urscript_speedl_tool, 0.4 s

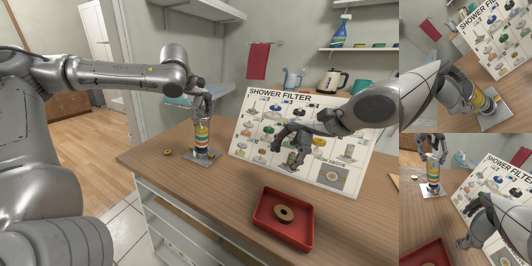R 251 279 375, -26 97 -2, -8 0 100, 68, tips 12 9 134, 26 92 136, 7 93 136, -11 43 71. L 10 230 546, 1 100 3, -58 4 -81, 50, tips 13 -15 134, 26 -82 135, 7 -81 136, -11 -46 60. Head 35 28. Camera 1283, 0 47 88, 100 0 0

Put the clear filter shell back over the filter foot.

speedl(in_tool([0.000, 0.000, 0.000, 0.00, 0.00, 0.00]), a=5) # right
rq_move(89) # right
set_thumb([0.000, 0.000, 0.000]) # right
set_index([0.000, 0.000, 0.000]) # right
set_middle([0.000, 0.000, 0.000]) # right
set_ring([0.000, 0.000, 0.000]) # right
speedl(in_tool([0.000, 0.002, 0.030, 0.00, 0.00, 0.00]), a=5) # left
rq_move(167) # left
set_thumb([0.000, 0.000, 0.000]) # left
set_index([0.000, 0.000, 0.000]) # left
set_middle([0.000, 0.000, 0.000]) # left
set_ring([0.000, 0.000, 0.000]) # left
set_head([0.00, 0.00])
